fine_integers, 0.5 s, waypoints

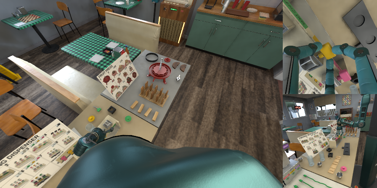R 343 136 150, -2 -2 -100, -88 47 1, 31, tips 0 -28 152, 12 7 147, -25 14 152. Base. Head -25 55. Camera 95 -31 923, 52 -24 -82, -42 -91 0
34340,13571,15043,16016,-26735,46,3082,0,-2787,15198,1236,714,14744,-2510,1449,15195,0,0,0,-4376,9589

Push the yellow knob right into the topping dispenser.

34746,13852,15006,16017,-26731,45,1586,0,-1782,14811,1222,506,14751,-1413,351,14693,-1,0,1,-4378,9590
